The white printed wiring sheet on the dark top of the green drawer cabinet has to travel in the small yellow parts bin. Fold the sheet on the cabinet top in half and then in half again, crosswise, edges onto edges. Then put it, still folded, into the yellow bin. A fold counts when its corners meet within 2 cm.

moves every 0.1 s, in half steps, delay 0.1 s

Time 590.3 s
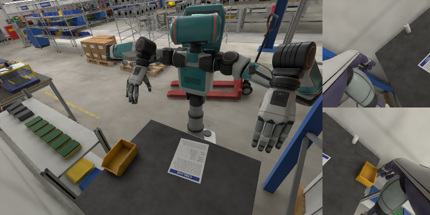C538 R468602398500600500445500416093t515490622i521603619m504605623r487605619l472601598e423573475 L566598325500600500555500584093t515510622i521397619m504395623r487394619l472398598e635602376

hold
R500496502 L500496502
R500488502e499502494 L500488502e498492499
R500478500e498500490 L500478502e498484499
R500470500e500490490 L500470500e498474500
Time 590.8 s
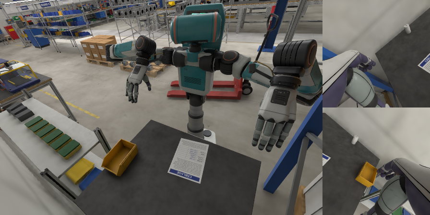C538 R468599398500600500445500416093t515490622i521603619m504605623r487605619l472601598e423573474 L566595325500600500555500584093t515510622i521397619m504395623r487394619l472398598e635600376

R500464502e500480492 L500462500e498466500
R500454502e501472494 L500454502e498458499
R500448502e502470491 L500446502e491460496
R500446500e502468491 L500446500e490460494
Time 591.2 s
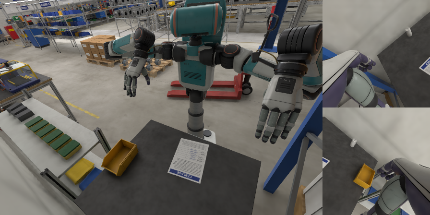C538 R468589398500600500445500416093t515490622i521603619m504605623r487605619l472601598e423567472 L567585325500600500555500584093t515510622i521397619m504395623r487394619l472398598e633592375

R500450500e503466493 L500452500e493458497
R502456501e501468496 L500456500e498460500
R502458501e501468496 L500458502e498460500
R500458500e501466496 L500458502e500460500
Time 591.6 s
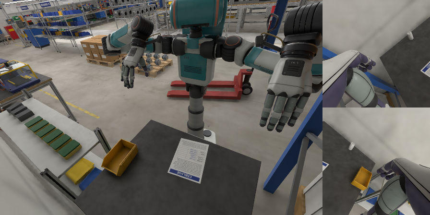C538 R468580398500600500445500416093t515490622i521603619m504605623r487605619l472601598e423561471 L566576325500600500555500584093t515510622i521397619m504395623r487394619l472398598e632585375

R498460500e501468498 L500460500e500460502
R500460500e501468498 L500460500e498462500
R500462502e501470496 L500460500e498464499
R500460502e501470496 L500458500e498462499
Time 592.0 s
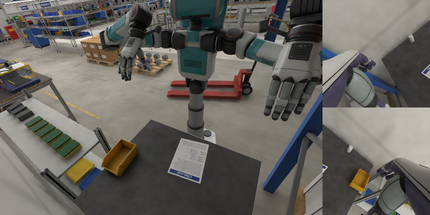C538 R468571398500600500445500416093t515490622i521603619m504605623r487605619l472601598e424554470 L566567325500600500555500584093t515510622i521397619m504395623r487394619l472398598e632576375

R500460500e501468496 L500460502e500464500
R500460500e501468496 L500460502e498464500
R500460502e501468496 L500460502e500462500
R502462501e501470496 L500462500e502462501
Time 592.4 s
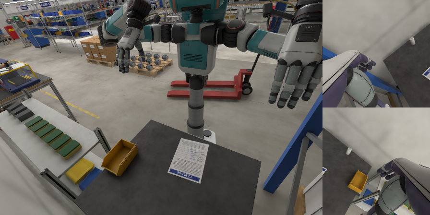C538 R468562398500600500445500416093t515490622i521603619m504605623r487605619l472601598e424547469 L566558325500600500555500584093t515510622i521397619m504395623r487394619l472398598e631568374

R502464500e501472496 L500464500e500466500
R500466500e501474496 L502466501e498470500
R500462500e501472496 L500462502e498466500
R500460502e501470496 L498458500e498460500
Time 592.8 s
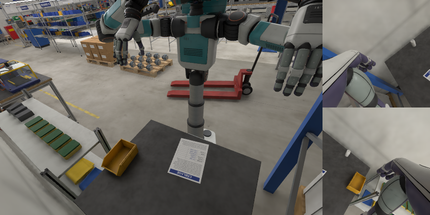C538 R468554398500600500445500416093t515490622i521603619m504605623r487605619l472601598e424541468 L567550325500600500555500584093t515510622i521397619m504395623r487394619l472398598e631560374

R500458502e501470494 L500458500e498460499
R500460500e501472494 L500462502e500462502
R500468500e501476496 L500470502e505464505
R500480502e501486496 L500478500e505472503
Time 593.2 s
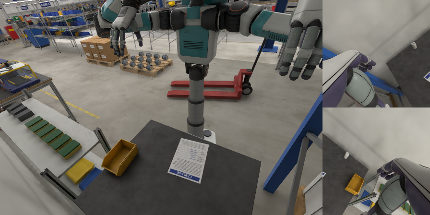C538 R468545398500600500445500417093t515490622i521603619m504605623r487605619l472601598e424534467 L566542325500600500555500584093t515510622i521397619m504395623r487394619l472398598e631551374

R500490502e503500493 L500486500e500488500
Re503506493 Le498500499
hold
hold
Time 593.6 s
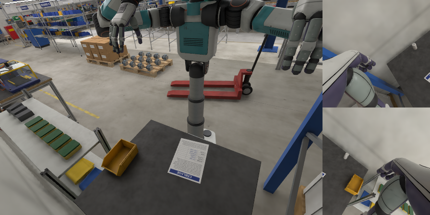C538 R468544398500600500445500416093t515490622i521603619m504605623r487605619l472601598e425533466 L566540325500600500555500584093t515510622i521397619m504395623r487394619l472398598e632548375

L502498501
hold
Lt505497501i500498499m500499500
Lt531480502i501488494m500492498r500497499
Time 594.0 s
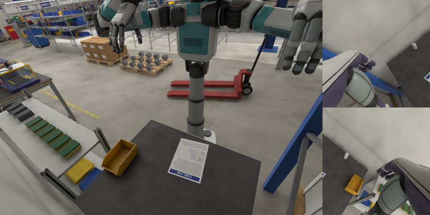C538 R468544398500600500445500416093t515490622i521603619m504605623r487605619l472601598e425533466 L566540325500600500555500584093t515510622i521397619m504395623r487394619l472398598e632548375

Lt555450491i503474485m500476491r499489495l498496497
Lt553424471i505469477m500470486r497478487l495493495
Lt520413455i504479483m500470482r496471479l491487489
Lt487431460i502490490l491487487
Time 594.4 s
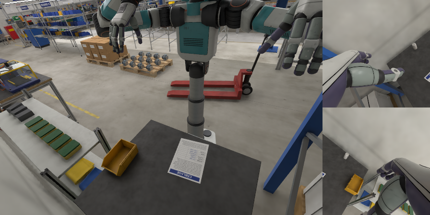C538 R468544398500600500445500416093t515490622i521603619m504605623r487605619l472601598e425533466 L566540325500600500555500584068t577451607i525368601m504368612r486378611l468393595e632548375

Lm501490491
Li501497497m501493493l498496496
Lt492496499i501497497m500495494r499498498l499497496
Rt505503501i500503499 Lt497498499i501497497r499498498
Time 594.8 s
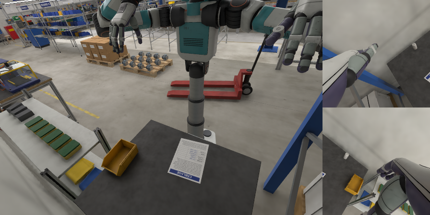C538 R468544398500600500445500416093t515490622i521603619m504605623r487605619l472601598e425533466 L566540325500600500555500584025t558397575i526361594m505353599r483362597l461382584e632548375

Rt531520502i501512494m500508498r500503499
Rt555550491i503525485m500517495r499511495l498504497 Li500500499r500498498l500499499
Rt553576471i505531477m500534483r497526484l495507495 Lt501500500r500498498l500499499
Rt520587455i504521483m501532480r496528480l491513489
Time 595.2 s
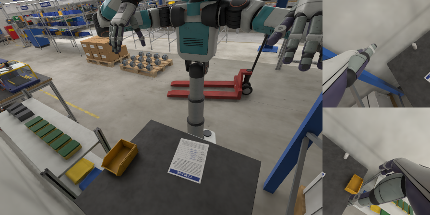C538 R468544398500600500445500416084t559521621i523622610m504617620r487613616l471604597e425533466 L566540325500600500555500584026t556396574i527360592m504351597r483360594l461380581e632548375

Rt487568460i502510490m501521486r496523479l491513487 Lt499500500
Rt477539477m500510491r498512487 Lt497499500
Rt484515492i501503497m500505495r499505494 Lr500500499
Rt493505498i501503496m500505495r500502498l499502497 Lt499500500
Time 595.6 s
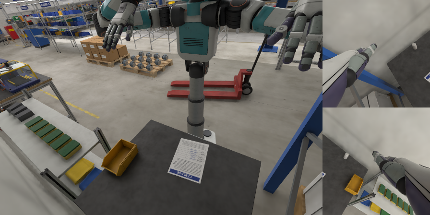C538 R468544398500600500445500416025t561601575i526637596m504646601r483640594l461618584e425533466 L566540325500600500555500584026t556396574i527360592m504351597r483359593l461379580e632548375

Rl500502497
Rt498501500l500502497 L496504501500502500500
Rt501500500 L490510502500506500500
Rt501500500m500501499 L484518502500508500500e489518496
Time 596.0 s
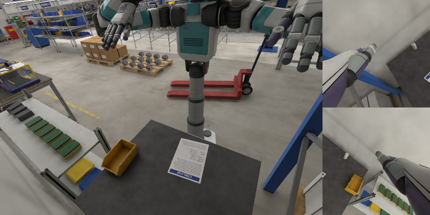C538 R468544398500600500445500416026t556604575i527640592m504650597r483641593l461620581e425533466 L566540325500600500556500583026t555396574i527360592m504351597r482358593l461379580e632548375

Rt499500500m500500499 L478524501498512500500e485526495
L471534501498516500500e487526497
Rt497501500 L466542504500518500500e483536498
Rt498501500 L463550507500520500500e479542499
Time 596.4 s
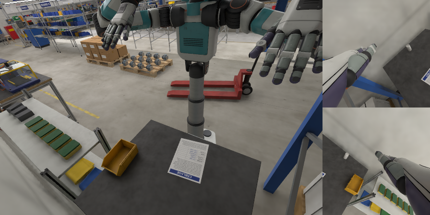C538 R468544398500600500445500416026t556604574i527640592m504650596r483641593l461621581e425533466 L559548325500600500566500575026t556396574i527360592m504351597r482358593l461379580e628555374

Rm500500501 L461556507499522502500e482548504
Rt502499500 L461564509499524502500e481556509
Rt501500500 L462570513497524505500e480562513
L463578519497524507500e482570521
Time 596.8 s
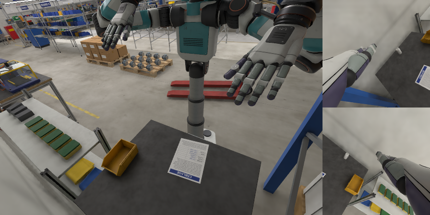C538 R468544398500600500445500416026t556604575i527640592m504650597r483641593l461621581e425533466 L552560326498600499577502564026t556396574i527360592m504351597r482358593l461379580e625563375

R500498500m500501499 L464584521500524508500e484574528
R498498499m500500499 L464588521498524509500e484576535
L471592525498520509500e486578544
L483594531498518511500e491580556
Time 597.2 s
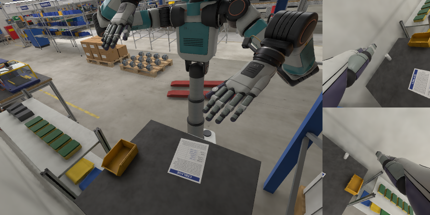C538 R468544397500600500445500417026t556604574i527640592m504650597r483641593l461621581e425533466 L543580331492600498587508549026t556396574i527360592m504351597r482358593l461379580e621580381

L494596534496514511500e496580569
Rm500500501 L502598536496510511500e500576580
R502500501 L511598538496508509500e504568587
L520598541496504507500e508562595
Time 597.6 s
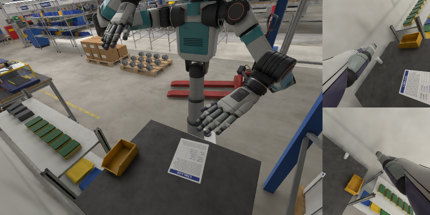C538 R468543398500600500445500416026t556604574i527640592m504650597r483641593l461621581e425533466 L542601338483598497590517540026t556396574i527360592m504351597r482358593l461379580e620597396

L533596544496500507500e510556602
Rm500501499 L544594545495498503500e513546608
Rm500500499 L552592547494496499500e514534610
L561588549495492497500e515524614
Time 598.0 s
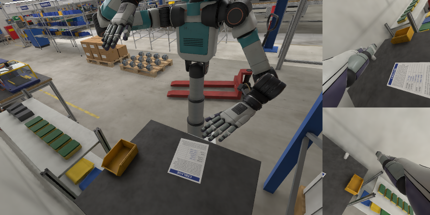C538 R468544398500600500445500416026t556604574i527640592m504650597r483641593l461621581e425533466 L549623348478597493589523539026t556396574i527360592m504351597r482358593l461379580e622610419

L570582551495490495500e517514613
L576576554494490491500e516504611
L581570557495490487500e515494605
Rm500500501 L583562556494490485500e513486600
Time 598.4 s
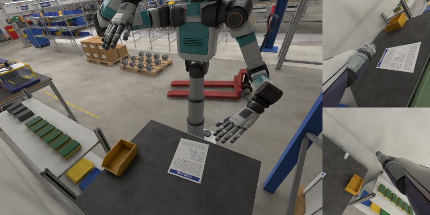C538 R468544398500600500445500416026t556604574i527640592m504650596r483641593l461621581e425533466 L566641359484598487587521545026t556396574i527360592m504351597r482358593l461379580e625613445

L585552556494490485500e512482594
L583544556496490482500e510478586
L579538555498492482500e510476576
Rm500501499 L574530550498494482500e507474566
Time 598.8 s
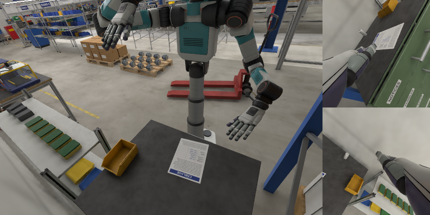C538 R468544398500600500445500416026t556604574i527640592m504650597r483641593l461621581e425533466 L585652372497598482585512551026t556396574i527360592m504351597r482358593l461379580e628609466

Rm500500499 L566522544498494484500e505474556
L556516538499496486500e503476549
L545512533499498488500e501482539
L535508525498498490500
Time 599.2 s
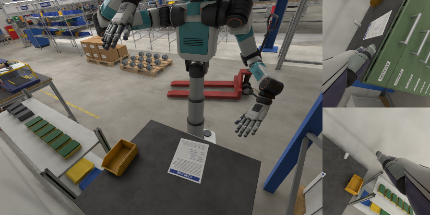C538 R468544398500600500445500416026t556604574i527640592m504650596r483641593l461621581e425533466 L599657381509598481584503554026t556396574i527360592m504351597r482358593l461379580e629604479

L525506517499498494500
Rm500500501 L512502509
hold
hold
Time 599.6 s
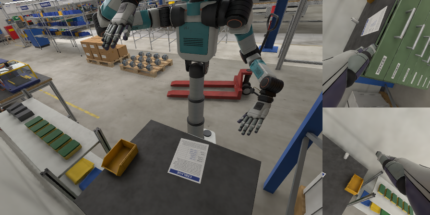C538 R468544398500600500445500416026t556604574i527640592m504650597r483641593l461621581e425533466 L604658384512597480584501555026t556396574i527360592m504351597r482358593l461379580e629601484

hold
R500500500500498500500m500501499
R501506496502494500500m500500499
R504514489504490499500
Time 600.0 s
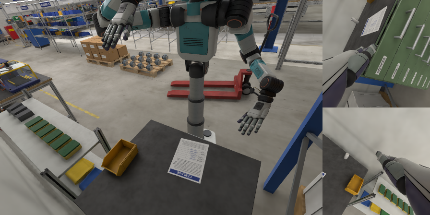C538 R468544397500600501447501415026t556604574i527640592m504650597r483641593l461621581e425534466 L604658384512597480584500555026t556396574i527360592m504351597r482358593l461379580e629601484

R508522480506482501500e505522486
R510528473508476500500e508530482
R511538467510470498500m500500501e511540479
R512546462510464498500e513548478
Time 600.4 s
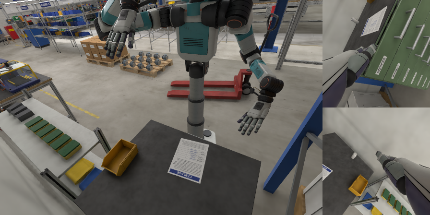C538 R470549393500600506460505409026t556604574i527640592m504650596r483641593l461621581e426537463 L604658384512597480584500555026t556396574i527360592m504351597r482358593l461379580e629601484

R513556460508460498500e516554480 L500500500
R517566457506456499500e520560479
R518574453506454499500m500501499e522564480
R517582451504452499500m500500499e526570481
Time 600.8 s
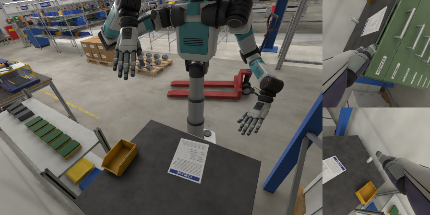C538 R473565382498599513495513401026t556604574i527640592m504650597r483641593l461621581e431553458 L604658384512597480584500555026t556396574i527360592m504351597r482358593l461379580e629601484

R520588452500450500500e531576484
R522598454498448499500e535580490
R523604458494448499500e540580495
R524610461492452500500e543580500
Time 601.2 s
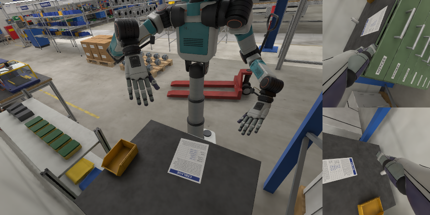C538 R477584373494599512530513405026t556604574i527640592m504650596r483641593l461621581e436566455 L604658384512597480584500555026t556396574i527360592m504351597r482358593l461379580e630601484

R525614467490454500500m500500501e546578503
R529616475488456503500e547576507
R530616479486460503500e550572511
R531614482486462503500e550566513
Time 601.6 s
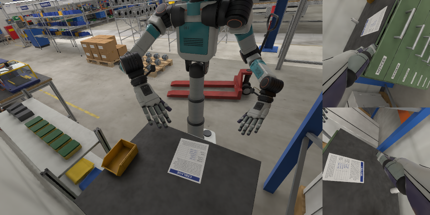C538 R483609365491600502560507421026t556604574i527640592m504650597r483641593l461621581e446583455 L604658384512597480584501554026t556396574i527360592m504351597r482358593l461379580e630601484

R530608489484466504500m500501499e549560515
R530600497486470503500m500500499e547554518
R530590503487474505500e543546517
R528580504489476505500e539538516
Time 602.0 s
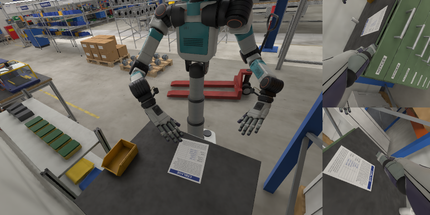C538 R490633363490599490578502438026t556604574i527640592m504650597r483641593l461621581e457596458 L604658384512597480584500555026t556396574i527360592m504351597r482358593l461379580e629601484

R524568507491482504500e532532515
R520552508491486504500e528526514
R514538507495490503500m500500501e521518511
R511524504496494501500
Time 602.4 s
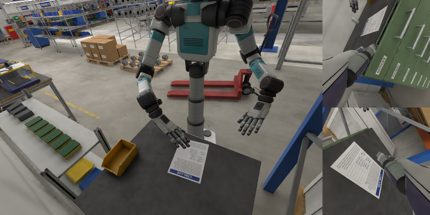C538 R495647364488598481586500449026t556604574i527640592m504650596r483641593l461621581e465604462 L604658384512597480584500555026t556396574i527360592m504351597r482358593l461379580e629601484

R504512501498496500500
R502504501
Rm500501499
R500498502m500500499
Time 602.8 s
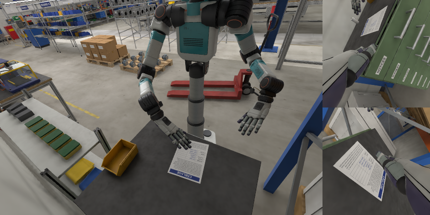C538 R496650364488597480587500451026t556604574i527640592m504650597r483641593l461621581e467605462 L604658384512597480584500555026t556396574i527360592m504351597r482358593l461379580e629601484

hold
hold
hold
Rm500500501e479486497
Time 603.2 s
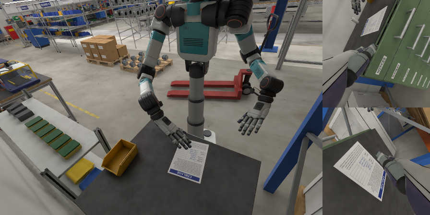C538 R496650364489597480587500451026t556604574i527640592m504650596r483641593l461621581e467605462 L604658384512597480584500555026t556396574i527360592m504351597r482358593l461379580e629601484

Re455468494
Re448460490
Re452458489
Rm500501499e456456486
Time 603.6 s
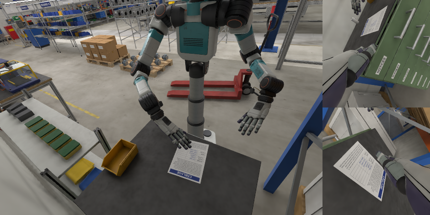C538 R495650364488597480587501451026t556604574i527640592m504650597r483641593l461621581e459599461 L604658384512597480584500555026t556396574i527360592m504351597r482358593l461379580e629601484

Rm500500499e459454485
Re465452482
Re469450481
Re472448478
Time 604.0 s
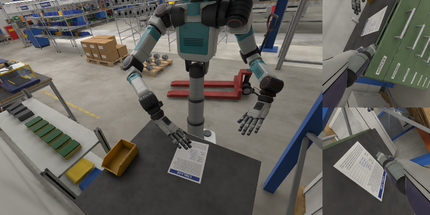C538 R496650364488597480587500451026t556604574i527640592m504650597r483641593l461621581e450589457 L604658384512597480584500555026t556396574i527360592m504351597r482358593l461379580e629601484

Re476448477
Rm500500501e482448476
Re486448475
R500502502e492452473
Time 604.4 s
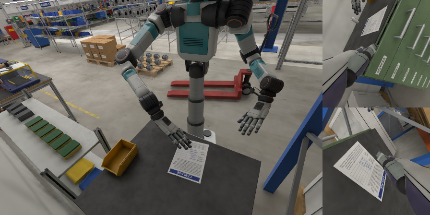C538 R496650364488597480587500451026t556604574i527640592m504650597r483641593l461621581e445577452 L604658385512597480584500555026t556396574i527360592m504351597r482358593l461379580e630601484

R498534499e508488482 L500500498
R495570497m500501499e525532494 L500500498
R496588499e537554499
R498584499e543556500
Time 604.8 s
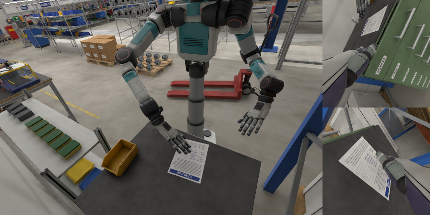C538 R495663363489597480587500451026t556604574i527640592m504650597r483641593l461621581e449578448 L604658384512597480584500554026t556396574i527360592m504351597r482358593l461379580e630601484

R498562500e533542502 L500498502
R500536502e521524501
R499522502e513514501
R497518505498502500500e507512504
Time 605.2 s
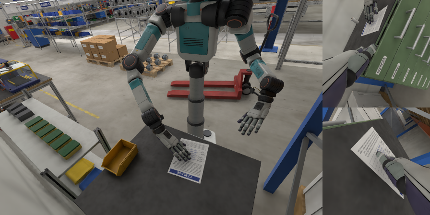C538 R495672363489597480587500451027t556604574i527641591m504651596r483641593l461621581e454585448 L604658384512597480584500554026t556396574i527360592m504351597r482358593l461379580e629601484

R509514510500508500500e498500500
R526510516502516501500i500497503e491478488
R536508520503520503500e491470481
R540508523503522503500m501498502
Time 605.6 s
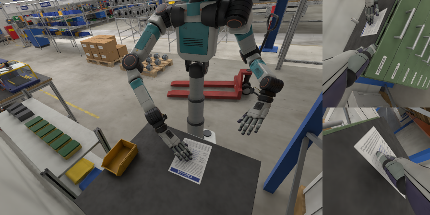C538 R498673366489597480583498444028t556604574i525643589m503652594r483641593l461621581e453584448 L604658384512597480584500555026t556396574i527360592m504351597r482358593l461379580e630601484

R545508526503522503500i502496505m502497503
R545508526503522503500i503495506m502496504
R549506525503526505500i503495507m502495505
R560506527503532505500i503494507m503495505
